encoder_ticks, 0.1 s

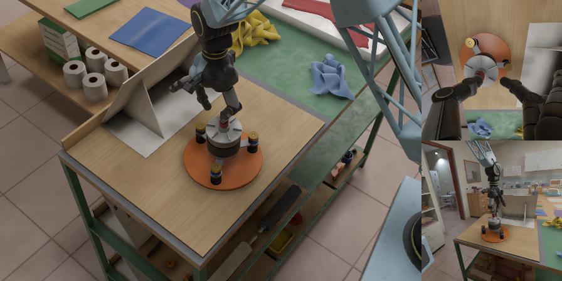R joints -1 34 -22 110 19 40 -19, 646 -174 191, -2 0 -100, 97 -23 -2, 36, tips 0 -31 175, 30 125 157, 0 28 178, -30 122 159. Torso joints 630. Camera 212 578 1102, 33 -55 -77, -86 -51 0
2038,2438,1797,3303,2264,2503,1826,36,0,-31,175,30,125,157,0,28,178,-30,122,159,630

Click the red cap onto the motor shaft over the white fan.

2033,2414,1792,3314,2258,2504,1830,49,0,-40,176,30,124,157,0,36,178,-30,126,156,630
